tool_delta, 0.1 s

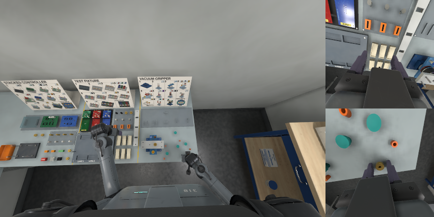R 187 965 -94, 0 100 0, 100 0 3, 39. L -353 825 76, 0 100 0, 100 0 3, 71. Base. Camera 981, 0 95 31, 100 0 0

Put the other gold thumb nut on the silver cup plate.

R500500500500500500473 L500500500 B500500500
